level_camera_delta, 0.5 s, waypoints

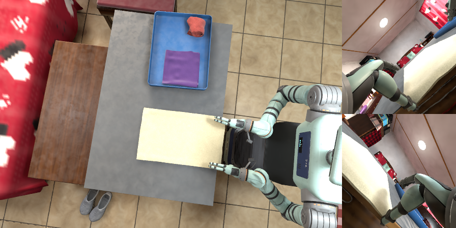R 265 1196 106, -58 77 26, -77 -63 14, 81, tips 13 -11 103, 18 89 104, 3 90 105. L 235 1196 -120, -61 77 17, 77 63 -12, 81, tips 12 10 103, 18 -89 104, 4 -89 105. Base. Camera 2034, 0 99 12, 100 0 0

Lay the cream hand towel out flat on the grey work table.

R463459502484486484500t501500500i500500500m500499500 L462460511494496482500t500500500i500500500m499500500 B500500500
